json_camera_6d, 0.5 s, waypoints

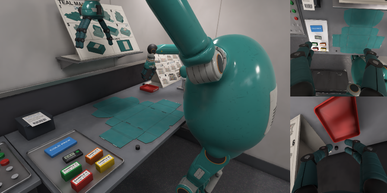R 20 -144 1334, -13 80 59, -85 22 -48, 30, tips 0 -24 145, 12 23 147, -12 23 147. L -197 -215 686, -1 92 38, 62 -29 73, 126, tips 0 75 145, 12 -74 147, -12 -74 147. Base. Camera 461, 0 -92 -38
{"right": {"position": [0.020, -0.144, 1.334], "rotation": [0.512, 0.565, -0.647, -0.848, 0.216, -0.484], "gripper": 0.030, "thumb": [0.000, -0.024, 0.145], "index": [0.012, 0.023, 0.147], "middle": [-0.012, 0.023, 0.147]}, "left": {"position": [-0.197, -0.215, 0.686], "rotation": [-0.781, -0.247, 0.573, 0.624, -0.290, 0.725], "gripper": 0.126, "thumb": [0.000, 0.075, 0.145], "index": [0.012, -0.074, 0.147], "middle": [-0.012, -0.074, 0.147]}, "base": [0.000, 0.000, 0.000]}

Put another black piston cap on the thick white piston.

{"right": {"position": [0.006, -0.149, 1.378], "rotation": [0.314, 0.611, -0.727, -0.946, 0.138, -0.293], "gripper": 0.030, "thumb": [0.000, -0.024, 0.145], "index": [0.012, 0.023, 0.147], "middle": [-0.012, 0.023, 0.147]}, "left": {"position": [-0.196, -0.215, 0.686], "rotation": [-0.781, -0.256, 0.569, 0.624, -0.289, 0.726], "gripper": 0.126, "thumb": [0.000, 0.075, 0.145], "index": [0.012, -0.074, 0.147], "middle": [-0.012, -0.074, 0.147]}, "base": [0.000, 0.000, 0.000]}
